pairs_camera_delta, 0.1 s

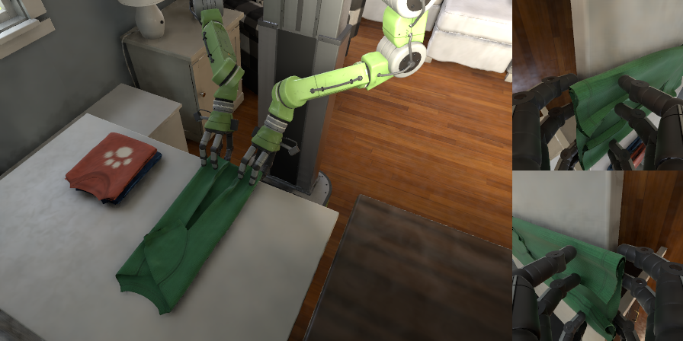R -122 -24 963, -17 97 17, 34 -11 93, 43, tips 18 -30 146, 18 29 146, -18 29 147, -18 -29 146. L -14 17 928, -41 88 25, -35 10 -93, 43, tips 18 30 147, 18 -29 147, -18 -29 147, -18 29 146. Base. Camera 1490, 0 -65 -76

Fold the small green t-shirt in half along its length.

R: position x=+2 y=-4 z=+2 grip=-8 thumb thumb_x=+0 thumb_y=+5 thumb_z=+0 index index_x=+0 index_y=-4 index_z=+0 middle middle_x=+0 middle_y=-5 middle_z=+0 ring ring_x=+0 ring_y=+5 ring_z=+0 | L: position x=+1 y=-4 z=+2 grip=-9 thumb thumb_x=+0 thumb_y=-5 thumb_z=+0 index index_x=+0 index_y=+5 index_z=+0 middle middle_x=+0 middle_y=+5 middle_z=+0 ring ring_x=+0 ring_y=-5 ring_z=+0 | base forward=+0 left=+0 turn_left=+0.0
